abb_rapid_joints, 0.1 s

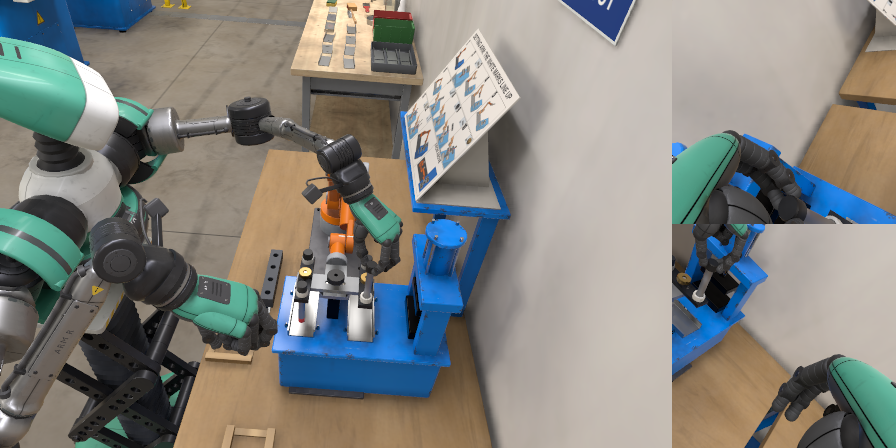R joints 61 71 -15 120 84 -102 26, 399 -305 474, 1 0 -100, 98 20 1, 37, tips 15 21 124, 24 73 125, 7 73 126, -10 40 66, -21 39 60. L joints 100 14 -80 68 80 -67 23, 599 -54 393, 1 -4 -100, -84 55 -3, 13, tips 15 -32 124, 24 -60 125, 7 -60 125, -10 -43 56, -22 -41 51. Torso joints 340. Base. Camera 528 -671 1005, -1 77 -64, 100 6 6
T_ROB_R: MoveAbsJ [61.3,70.7,-14.9,119.6,84.0,-101.8,26.2], vmax, fine, tool0;
T_ROB_R: g_MoveTo 37.1;
T_ROB_R: Set_thumb [15.0,20.7,124.2];
T_ROB_R: Set_index [23.9,72.7,125.1];
T_ROB_R: Set_middle [6.6,73.0,125.5];
T_ROB_R: Set_ring [-10.2,40.0,66.2];
T_ROB_R: Set_little [-21.5,38.6,59.8];
T_ROB_L: MoveAbsJ [99.9,14.5,-80.2,67.8,79.9,-66.8,22.6], vmax, fine, tool0;
T_ROB_L: g_MoveTo 13.2;
T_ROB_L: Set_thumb [14.7,-31.8,124.1];
T_ROB_L: Set_index [24.4,-60.2,125.3];
T_ROB_L: Set_middle [6.5,-59.9,124.9];
T_ROB_L: Set_ring [-9.8,-42.7,56.0];
T_ROB_L: Set_little [-21.9,-41.4,51.0];
Set_torso [339.9];
Set_base [0.0,0.0,0.0];

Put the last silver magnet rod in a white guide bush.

T_ROB_R: MoveAbsJ [61.1,70.8,-14.8,119.7,84.0,-101.7,26.2], vmax, fine, tool0;
T_ROB_R: Set_thumb [15.0,20.0,124.2];
T_ROB_R: Set_index [23.9,73.1,125.1];
T_ROB_R: Set_middle [6.6,73.7,125.5];
T_ROB_R: Set_ring [-10.2,40.0,65.9];
T_ROB_R: Set_little [-21.0,39.1,59.5];
T_ROB_L: MoveAbsJ [96.8,16.2,-83.2,71.2,77.7,-62.6,24.9], vmax, fine, tool0;
T_ROB_L: g_MoveTo 0.4;
T_ROB_L: Set_thumb [17.0,-50.5,117.6];
T_ROB_L: Set_index [21.6,-47.1,120.4];
T_ROB_L: Set_middle [5.8,-52.9,122.2];
T_ROB_L: Set_ring [-9.9,-42.8,55.7];
T_ROB_L: Set_little [-21.4,-41.0,51.4];
Set_base [0.0,-0.1,0.0];
